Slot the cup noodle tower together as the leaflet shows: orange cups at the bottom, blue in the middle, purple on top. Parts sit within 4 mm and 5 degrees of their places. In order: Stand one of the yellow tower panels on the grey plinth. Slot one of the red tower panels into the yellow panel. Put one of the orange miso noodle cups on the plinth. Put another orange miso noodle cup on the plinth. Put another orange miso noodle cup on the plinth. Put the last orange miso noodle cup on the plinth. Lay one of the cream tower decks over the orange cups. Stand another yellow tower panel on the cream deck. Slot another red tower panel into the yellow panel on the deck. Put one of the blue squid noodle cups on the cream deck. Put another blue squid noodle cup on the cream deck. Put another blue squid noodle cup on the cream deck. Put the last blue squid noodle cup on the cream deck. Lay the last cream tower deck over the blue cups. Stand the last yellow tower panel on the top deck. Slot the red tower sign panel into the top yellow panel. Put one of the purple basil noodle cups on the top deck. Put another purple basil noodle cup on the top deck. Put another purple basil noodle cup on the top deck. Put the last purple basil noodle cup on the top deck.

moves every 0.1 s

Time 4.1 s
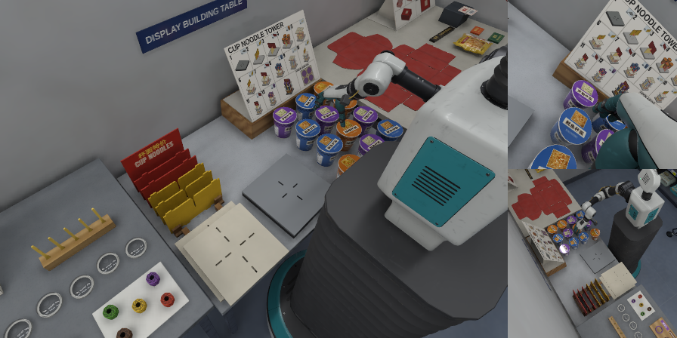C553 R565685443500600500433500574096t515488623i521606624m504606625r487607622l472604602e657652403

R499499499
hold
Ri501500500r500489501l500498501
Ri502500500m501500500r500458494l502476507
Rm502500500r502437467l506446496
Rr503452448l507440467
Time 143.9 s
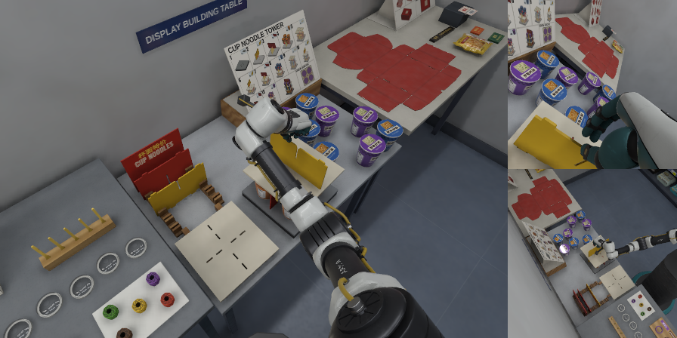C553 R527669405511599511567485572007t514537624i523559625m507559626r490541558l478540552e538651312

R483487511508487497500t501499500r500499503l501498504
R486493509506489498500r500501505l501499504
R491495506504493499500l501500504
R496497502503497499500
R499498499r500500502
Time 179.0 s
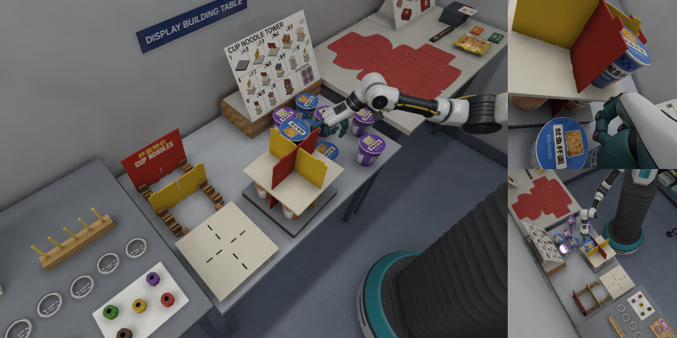C553 R569705433498600501402499482060t513504624i520535572m504625621r490541566l479539560e668658412

R511520490500497499500
R505509494500498499500
hold
R501498499500500500500
R501498499
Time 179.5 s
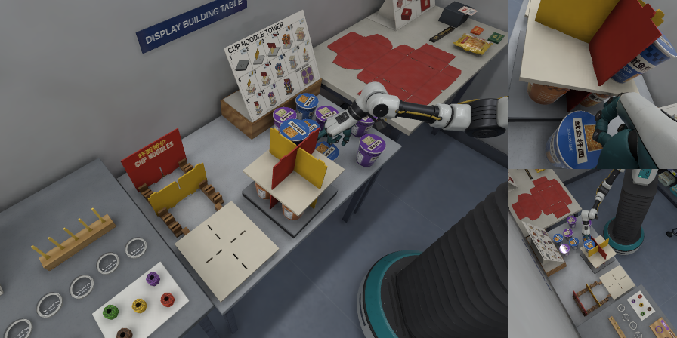C553 R572711430500600500402500479060t513504624i520535572m504625621r490541566l479539560e670659411

R501499500
R500506500
R500514500
R500517500
R500516499
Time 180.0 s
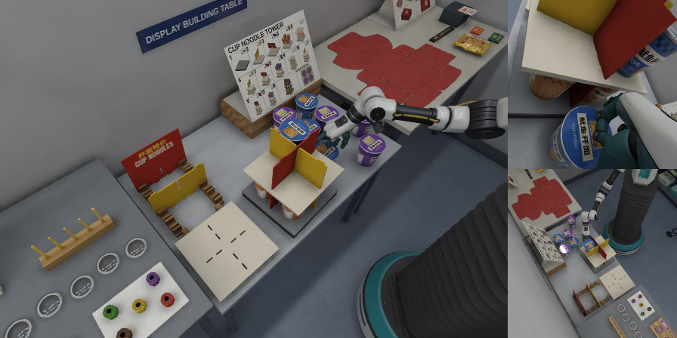C553 R572716431500600500402500479060t513504624i520535572m504625621r490541566l479539560e668660409

R500513498
R500510499
R501505499
hold
hold
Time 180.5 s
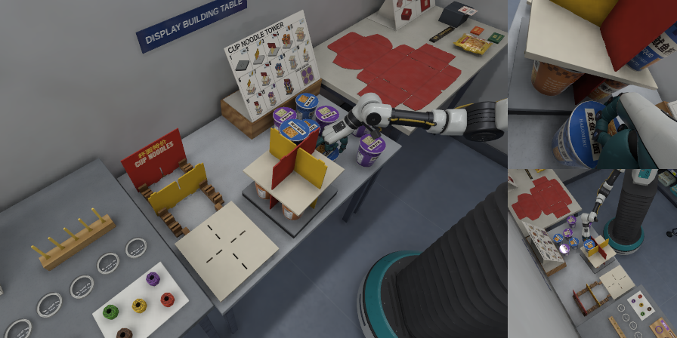C553 R572722431500600500402500479060t513504624i520535572m504625621r490541566l479539560e667660408

hold
Rt502510500m500488504
hold
Rm500490503
Rt501505500m500492501
Rt501507500m500490502
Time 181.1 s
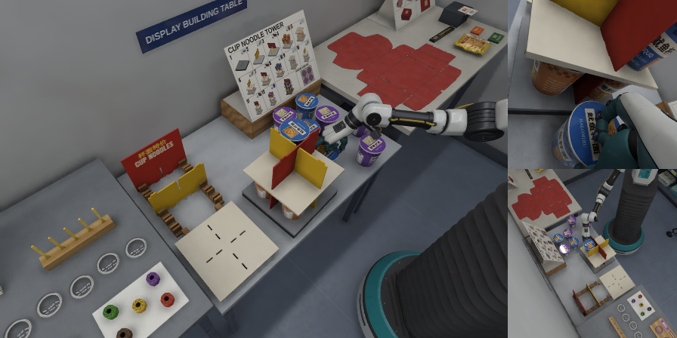C553 R572722431500600500402500479048t514511624i520535572m504614624r490541566l479539560e667660408

Rt501510500
Rt501514500
Rt502516499
Rt501517498
hold
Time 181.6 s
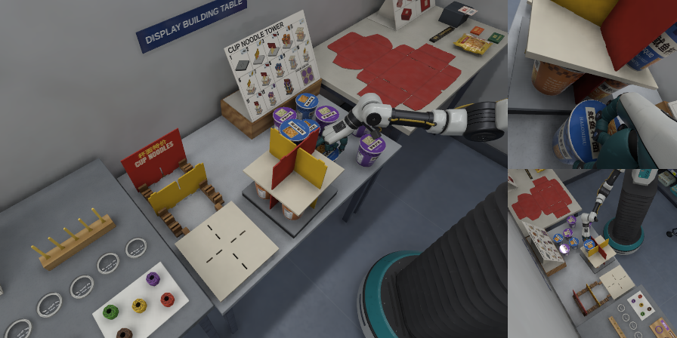C553 R572722431500600500402500479045t516515625i520535572m503616624r490541566l479539560e667660408

hold
hold
hold
R500495499
R500491499
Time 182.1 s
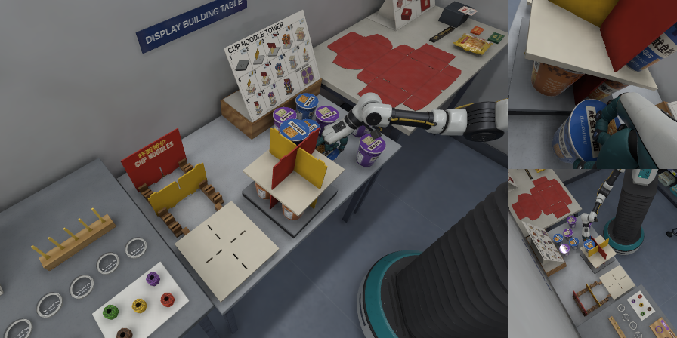C553 R571721431500600500402500479045t517516625i520535572m503616623r490541566l479539560e667660408

R501484500
R502477499
R504467496500501500500
R506458492
R510454488500502500500
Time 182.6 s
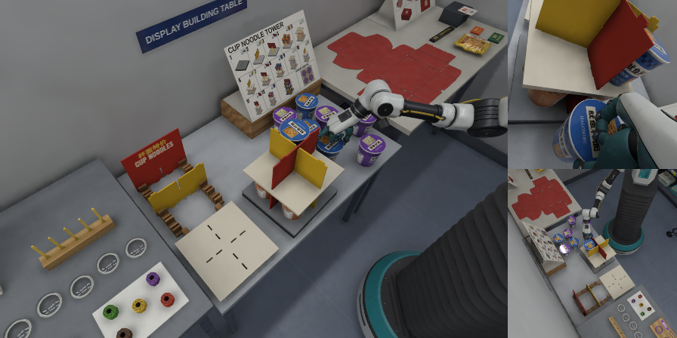C553 R573705429500600501402500480045t517516625i520535572m503617623r490541566l479539560e671660411

R512452485
R514453481500503499500
R514455477500503499500
R512460474500503500500
R509466474499504500500
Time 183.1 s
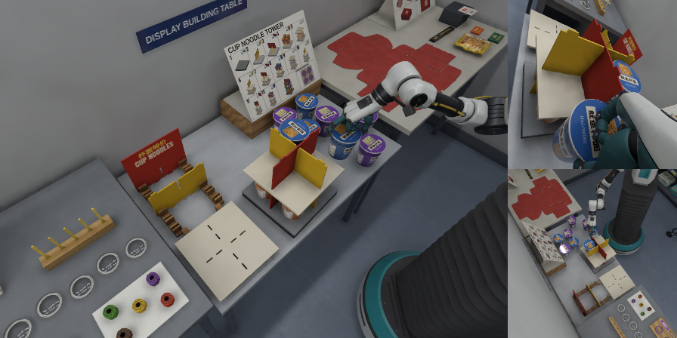C553 R580682418499600501401500486045t517516625i520535572m503616623r490541566l479539560e678660414

R506475478499503500500
R504482484
R503490491500501500500
hold
hold
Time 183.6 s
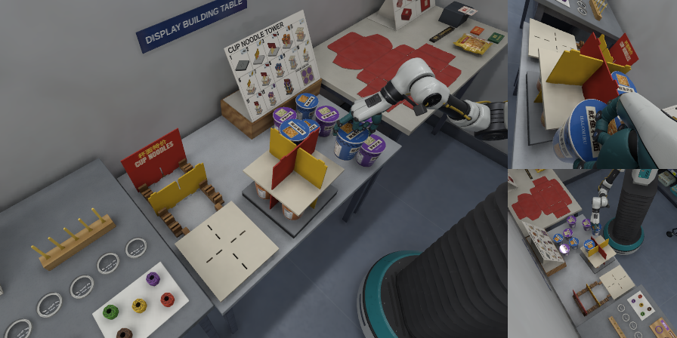C553 R582676412499600501401499489045t517516625i520535572m503616623r490541566l479539560e677662410

hold
hold
hold
R499499498
hold
hold
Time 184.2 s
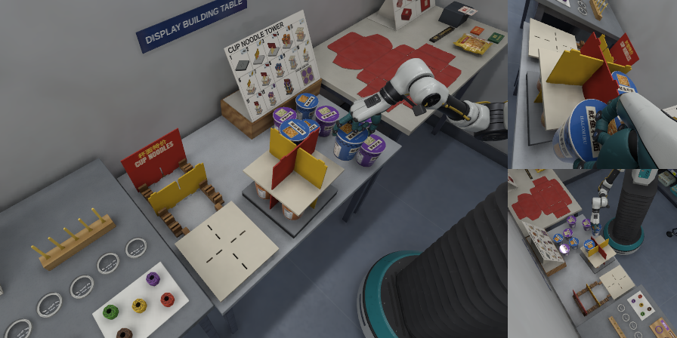C553 R581677412499600501401500489045t517516625i520535572m503616623r490541566l479539560e677662410

hold
R491498494
R482499488
R476499483
R473500482
